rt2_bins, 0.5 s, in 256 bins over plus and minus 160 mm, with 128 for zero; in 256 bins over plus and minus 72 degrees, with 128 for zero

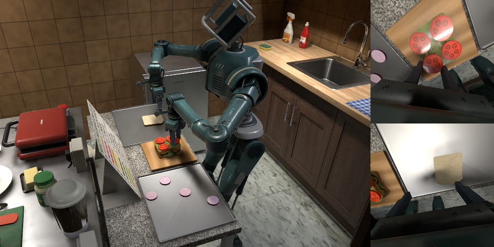R 393 -119 132, 0 0 -100, 10 -100 0, 110. L 354 160 95, 0 0 -100, -64 -77 0, 46. Base. Camera 601 1332 915, -21 -83 -52, -97 24 0

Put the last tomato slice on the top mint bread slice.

0 128 128 128 128 128 128 0 129 127 111 128 128 128 126 128 128 128
